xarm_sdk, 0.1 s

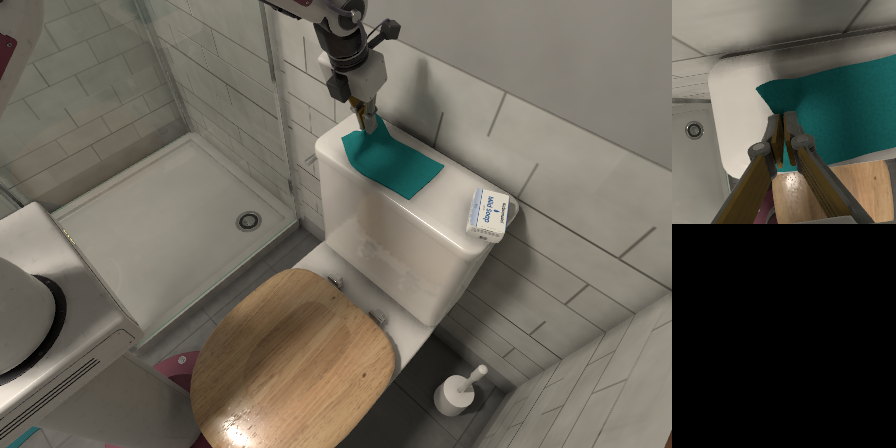R 689 -90 66, 31 -2 -95, 5 -100 4, 3. Camera 206 -472 592, 41 40 -82, 69 -72 -1
arm.set_servo_cartesian([688.9, -90.0, 65.6, 177.8, -18.0, 3.3])
arm.set_gripper_position(18)

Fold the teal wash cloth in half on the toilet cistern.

arm.set_servo_cartesian([692.8, -137.0, 89.6, 183.6, -17.8, 2.0])
arm.set_gripper_position(6)
